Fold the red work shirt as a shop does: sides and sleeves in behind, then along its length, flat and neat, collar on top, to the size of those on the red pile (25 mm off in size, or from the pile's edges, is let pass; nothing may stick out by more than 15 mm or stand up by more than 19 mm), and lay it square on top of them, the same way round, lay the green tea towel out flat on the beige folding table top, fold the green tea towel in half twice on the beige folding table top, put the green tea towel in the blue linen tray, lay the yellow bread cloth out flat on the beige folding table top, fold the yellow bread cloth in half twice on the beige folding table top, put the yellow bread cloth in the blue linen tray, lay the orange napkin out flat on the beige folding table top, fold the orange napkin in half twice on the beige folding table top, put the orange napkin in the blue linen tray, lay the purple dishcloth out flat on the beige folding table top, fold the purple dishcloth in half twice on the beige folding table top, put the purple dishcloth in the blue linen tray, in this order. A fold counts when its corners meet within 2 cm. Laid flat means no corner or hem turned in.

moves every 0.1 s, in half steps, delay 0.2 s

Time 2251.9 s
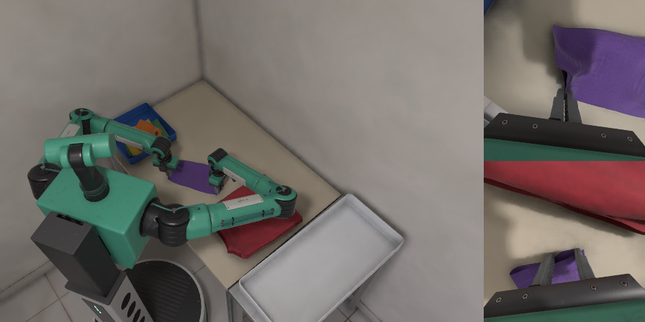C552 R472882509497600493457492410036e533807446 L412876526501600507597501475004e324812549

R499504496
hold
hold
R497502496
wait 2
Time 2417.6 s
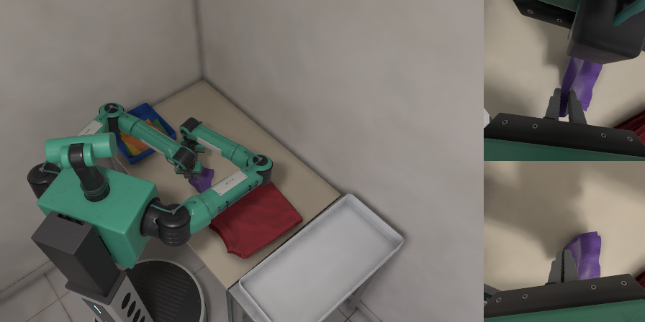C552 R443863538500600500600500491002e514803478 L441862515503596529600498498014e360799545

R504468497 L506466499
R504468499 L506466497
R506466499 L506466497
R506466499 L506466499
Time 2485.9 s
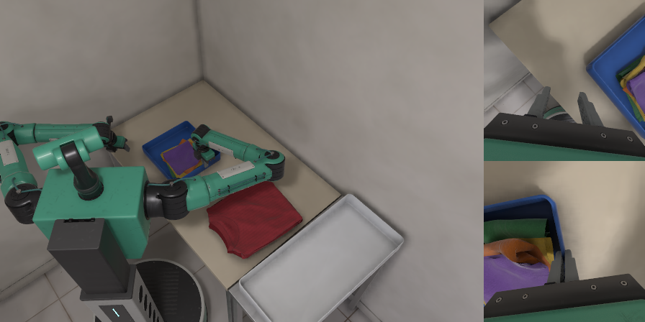C552 R454875538500600500565500424004e526802482 L357860550512593535598494482050e259795513

R535498479
R533498477
R533498477
R533498477
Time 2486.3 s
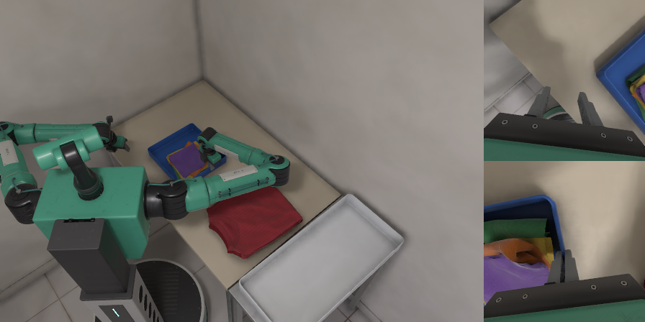C552 R462875534500600500565500424004e530800475 L357860550512593535598494482050e259795513

R535498477
R533498477
R533498477
R534498479
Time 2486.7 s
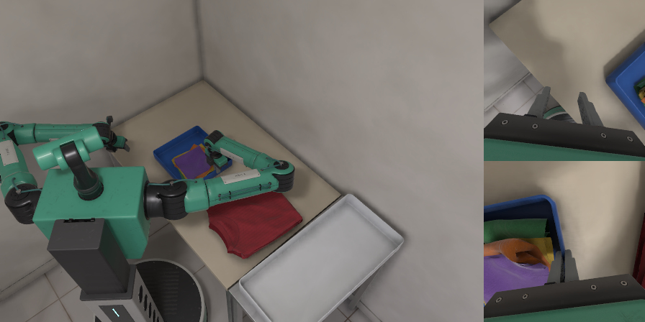C552 R470875529500600500565500424004e534798465 L357860550512593535598494482050e259796513

R534498479
R533498477
R533498477
R532498480
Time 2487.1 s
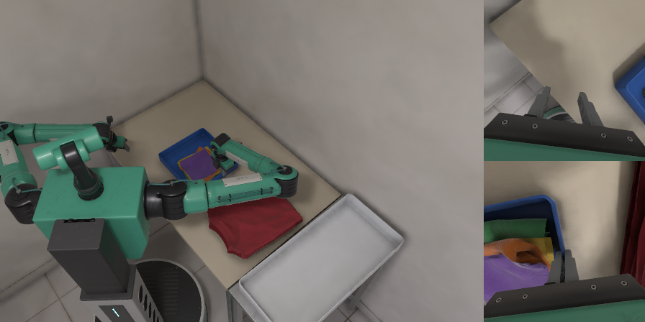C552 R476875526500600500565500424004e536796459 L357860550512593535598494482050e259796513

R528498482
R518498487
R509498493
R503498495
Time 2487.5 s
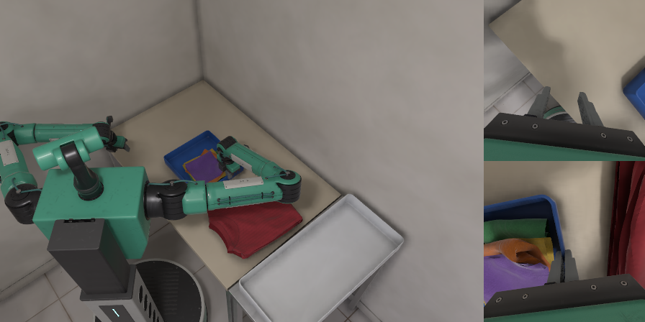C552 R483875522500600500565500424004e538793451 L357860550512593535598494482050e259796513

hold
hold
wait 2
R498498498500502500516
hold
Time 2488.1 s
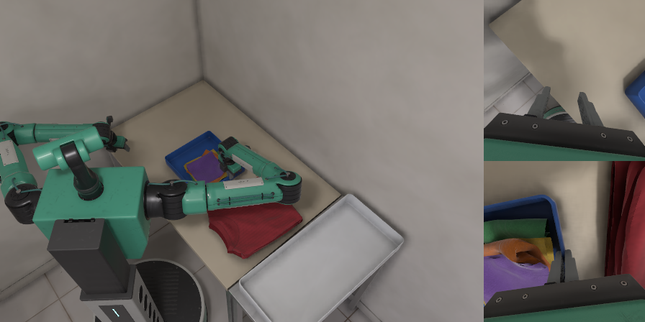C552 R484875521500600500565500424004e538793451 L357860550512593535598494482050e259796513

R498498498500500500500
hold
hold
hold
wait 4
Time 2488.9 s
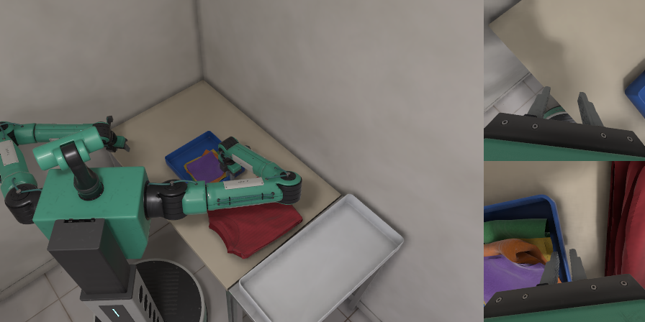C552 R484875521500600500564500423020e538793451 L357860550512593535598494482050e259796513

R498492498 L498496498500500500505
R498484498500500500505 L500494498
R498470498 L500490498
R495458497 L499486496500500500506
R495450495 L499480494
R493444495500500500517 L497476494500500500505
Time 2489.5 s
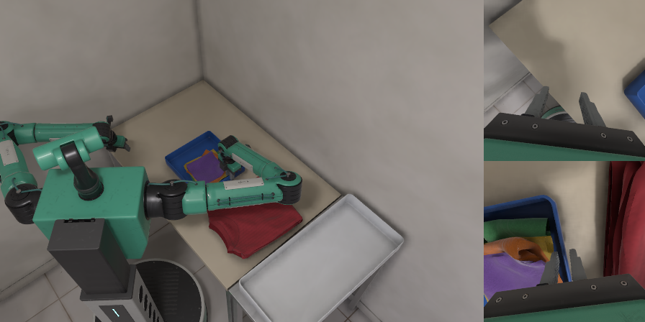C552 R483873521500600500564500423020e538792450 L357859550512593535598494482055e260795513

R493440495 L497474494494500503500
R491440493500500500524 L497472492488500504505
R491440493 L499470490486500504500
R487440492500500500512 L499468490487500506506
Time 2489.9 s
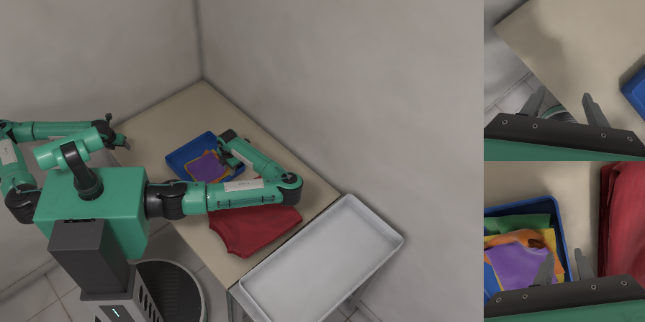C552 R482861521500600500564500423037e538790448 L357854550511593534598494482066e260792513

R485440490 L497466490487500506500
R485440492500500500512 L497466490486500504505
R483442490 L496466488486500504500
R479444491500500500509 L497466490487502506506
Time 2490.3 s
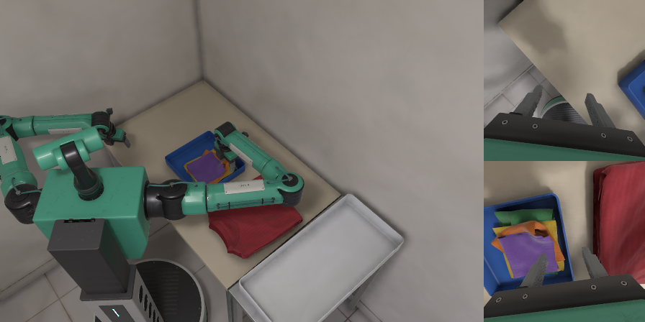C552 R480848519500600500564500423072e538789446 L356847548508597523598496483082e262787515

R475446491 L497464490487500506500
R473446492498500500509 L498462488487500506507
R470448490 L498464488484500504500
R468450490500500500506 L498464488484500504504
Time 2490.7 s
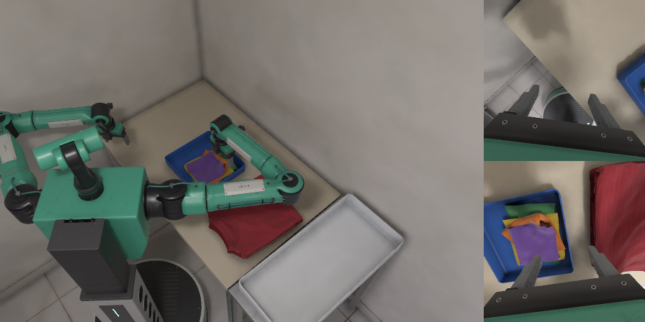C552 R476838518500600501564501423083e538788448 L356841546505599515598498483088e263784516

R471454492 L497468490486500504500
R475460493 L497472490491500505500
R481472495e495492523 L497480492492500503500e508492503
R487482494 L499486494
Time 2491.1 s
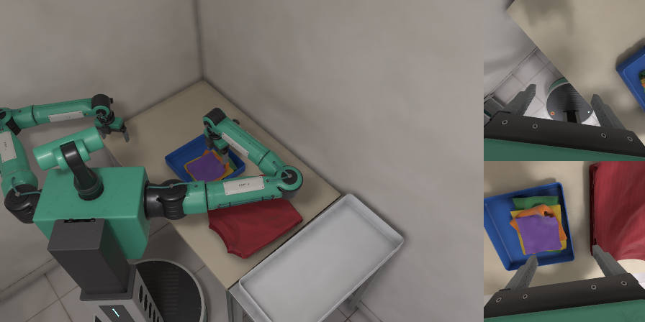C552 R471827516500600500564500423098e537788453 L356834544501600504598499483099e266780517

L499492496498500500500
R495496497500500500505 L497496496498500500504
L498498498
R498498498500500500497 L498500498500500500497
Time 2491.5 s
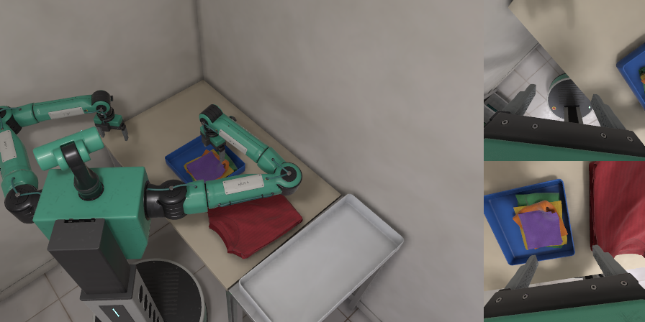C552 R468823516500600500564500423098e537787456 L356831544500600500598500483099e267779517

hold
hold
hold
hold
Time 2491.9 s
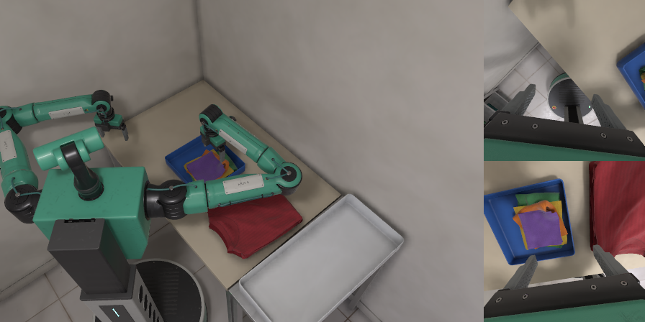C552 R468823516500600500564500423100e537787456 L356831544500600500598500483100e267779517

L498498498
L496498499
hold
hold
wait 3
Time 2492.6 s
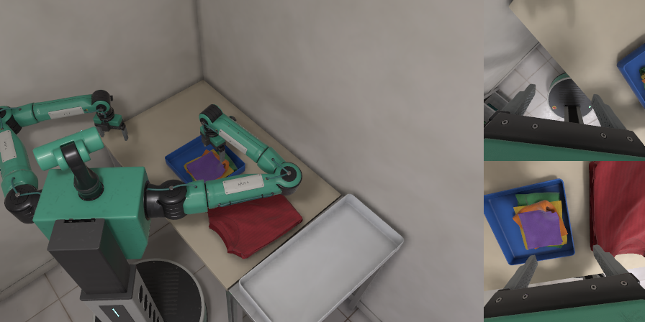C552 R468823516500600500564500423100e537787456 L356831544500600500598500483100e267779517

hold
hold
hold
hold
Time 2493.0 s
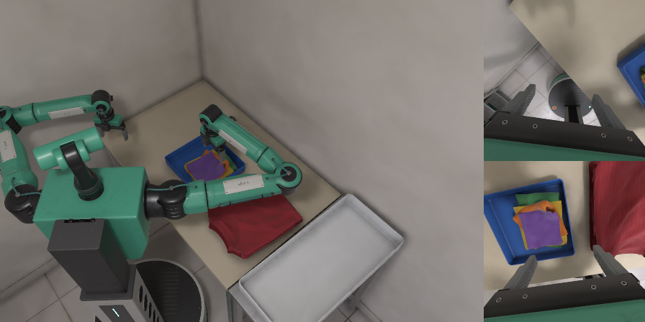C552 R468823516500600500564500423100e537787456 L356831544500600500598500483100e267779517

hold
hold
hold
hold
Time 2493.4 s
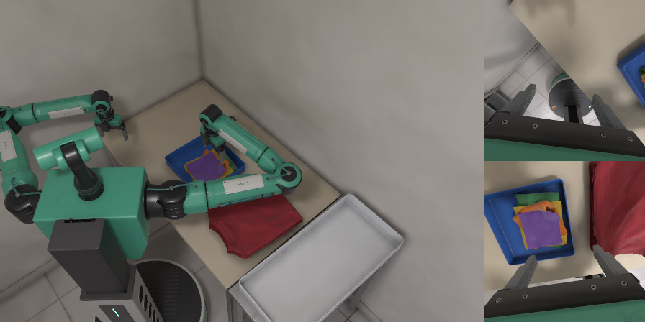C552 R468823516500600500564500423100e537787456 L356831544500600500598500483100e267779517

done
